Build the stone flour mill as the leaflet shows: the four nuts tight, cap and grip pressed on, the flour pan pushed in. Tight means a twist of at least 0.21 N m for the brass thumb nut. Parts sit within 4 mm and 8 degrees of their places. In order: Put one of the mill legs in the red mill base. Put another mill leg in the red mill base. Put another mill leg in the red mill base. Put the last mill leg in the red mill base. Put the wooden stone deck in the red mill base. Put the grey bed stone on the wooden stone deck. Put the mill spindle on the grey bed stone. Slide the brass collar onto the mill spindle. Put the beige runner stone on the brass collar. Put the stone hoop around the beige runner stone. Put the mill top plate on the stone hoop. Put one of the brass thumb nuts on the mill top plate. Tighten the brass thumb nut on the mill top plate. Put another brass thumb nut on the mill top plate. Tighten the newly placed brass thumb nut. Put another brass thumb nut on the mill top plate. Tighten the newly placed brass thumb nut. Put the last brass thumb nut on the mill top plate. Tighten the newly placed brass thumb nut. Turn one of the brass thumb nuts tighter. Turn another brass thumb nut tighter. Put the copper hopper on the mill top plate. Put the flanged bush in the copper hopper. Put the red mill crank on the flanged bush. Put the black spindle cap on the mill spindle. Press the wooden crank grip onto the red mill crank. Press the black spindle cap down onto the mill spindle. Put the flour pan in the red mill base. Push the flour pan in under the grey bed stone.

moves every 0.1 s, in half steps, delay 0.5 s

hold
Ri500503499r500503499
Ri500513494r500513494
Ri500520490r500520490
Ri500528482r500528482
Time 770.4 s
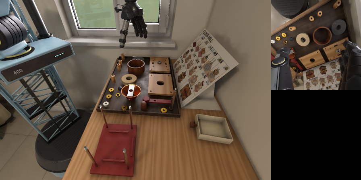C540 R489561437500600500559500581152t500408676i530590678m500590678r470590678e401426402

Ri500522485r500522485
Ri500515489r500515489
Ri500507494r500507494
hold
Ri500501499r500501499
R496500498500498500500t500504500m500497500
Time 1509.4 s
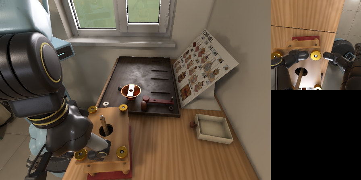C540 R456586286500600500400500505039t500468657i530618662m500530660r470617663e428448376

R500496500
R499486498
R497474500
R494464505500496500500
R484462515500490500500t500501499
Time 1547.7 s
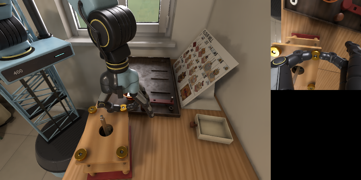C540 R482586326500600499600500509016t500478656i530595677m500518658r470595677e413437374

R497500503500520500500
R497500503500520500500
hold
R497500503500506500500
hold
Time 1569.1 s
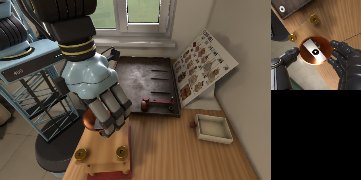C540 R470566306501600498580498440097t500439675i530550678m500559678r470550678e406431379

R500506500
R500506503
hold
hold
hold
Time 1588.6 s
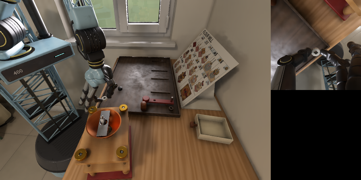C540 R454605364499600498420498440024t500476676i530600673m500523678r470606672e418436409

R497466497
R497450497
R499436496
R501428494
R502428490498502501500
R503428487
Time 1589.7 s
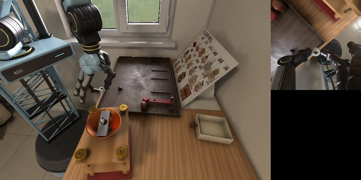C540 R454587362499600498419498441024t500476676i530600673m500522678r470606672e403427414

R515448446
R518460436
R520468432
R520478430
R520486430
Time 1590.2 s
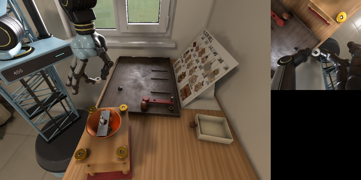C540 R455569356499600499418498442023t500476676i530600673m500522678r470606672e392422412

R520490427
R520488427
R519486425499502498500
R519486428
R519492428
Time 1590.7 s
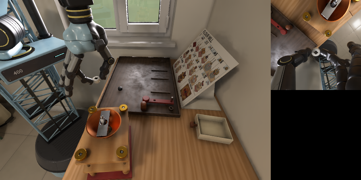C540 R460559340498600499418498442023t500476676i530600673m500522678r470606672e394423408

R520500430e546528471
R519514438
R518520449
R511518466
R504512479
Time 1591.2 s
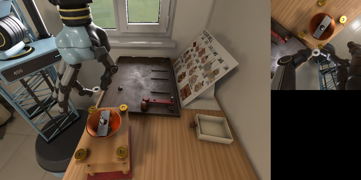C540 R465556321498600499418498443023t500476676i530600673m500522678r470606672e405428401

R501506492
hold
hold
hold
R500502500
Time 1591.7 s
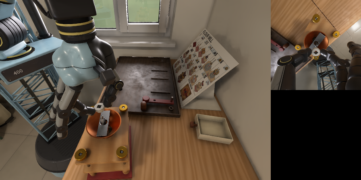C540 R470559307498600499418498443023t500476676i530600673m500522678r470606672e415434393

R499504498
R497506500
R498506501
R498508501
R500508500
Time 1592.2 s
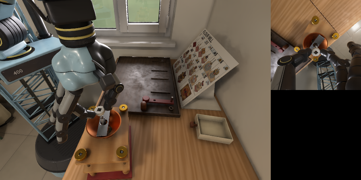C540 R470559306499600498418498443023t500476676i530600673m500522678r470606672e416435393

hold
hold
hold
hold
R500500497
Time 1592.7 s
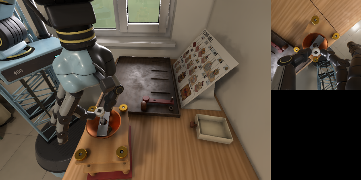C540 R470561306499600498418498443023t500476676i530600673m500522678r470606672e416435392

R500502497
R502506499
R500506500
R500506500
R499506498
R499506498
R497504500
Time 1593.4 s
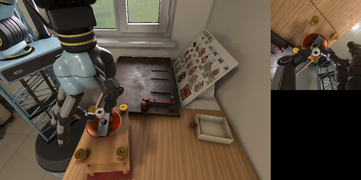C540 R470562306499600498418498443023t500476676i530600673m500522678r470606672e417436392

R497504500
R500506500
R500508500
R500508500
R500506500
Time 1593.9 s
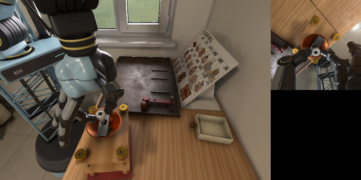C540 R470564305498600498418498443023t500476676i530600673m500522678r470606672e417436392

R500506500
hold
R498504501
R498506501
R500506503
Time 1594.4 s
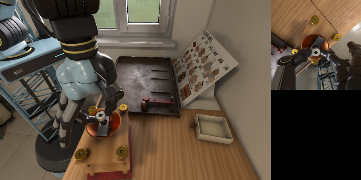C540 R470565305499600498418498443023t500476676i530600673m500522678r470606672e418437391

R501506502
R500504500
R499504498
hold
hold
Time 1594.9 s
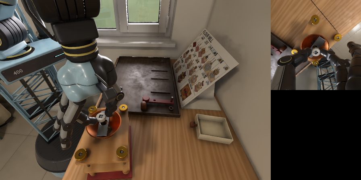C540 R469566306499600498418498443023t500476676i530600673m500522678r470606672e418437391

hold
hold
R502502499
hold
R502504499
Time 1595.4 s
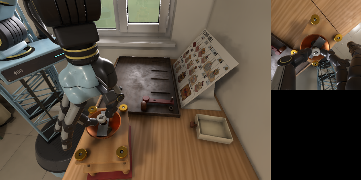C540 R469568306499600498418498443023t500476676i530600673m500522678r470606672e419437391

R500504500
R498506501
hold
R501504502
hold
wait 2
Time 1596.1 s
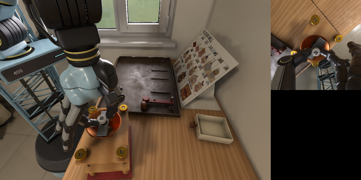C540 R470569306499600498418498443023t500476676i530600673m500522678r470606672e419438391

hold
hold
R500502500
hold
R499504498
R499504498
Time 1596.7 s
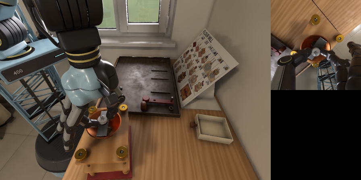C540 R470569306499600498418498443023t500476676i530600673m500522678r470606672e420438391

R500504500
R500504500
R500498500
hold
hold
hold
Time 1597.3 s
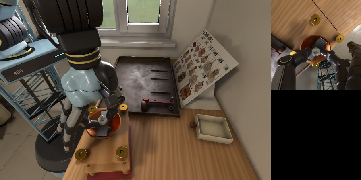C540 R470570306499600498418498443023t500476676i530600673m500522678r470606672e420438390

Rt500505499m500493498
Rt500505498
Rt500503499m500496499r500503498
Rt500501500m500499500r500501500
Rt500499500m500501500
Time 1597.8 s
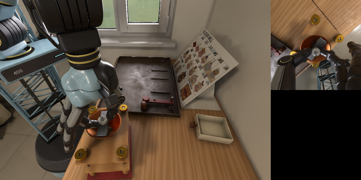C540 R470570306499600498418498443021t500476676i530600673m500521678r470606672e420438390

Rt500498500
Rt500498500m500501500r500499500
Rt500498500r500498502
Rt500496500i500502499m500504500
Rt500494500i500512493m500506500r500509495
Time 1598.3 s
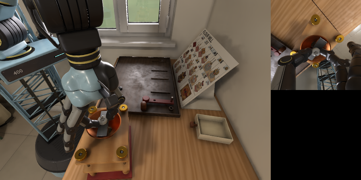C540 R470570306499600498418498443021t500477676i530600673m500522678r470606672e420438390

Ri500518489r500515490
Ri500518488r500513491
Ri500513490r500512491
Ri500508494m500501500r500508493
Ri500505496
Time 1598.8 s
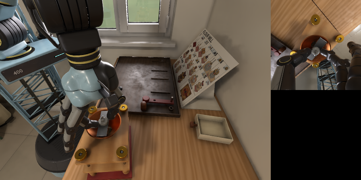C540 R470570306499600498418498443028t500473676i530601673m500524678r470604672e420438390

Ri500503498r500504496
Rr500505496
hold
hold
Rr500501499
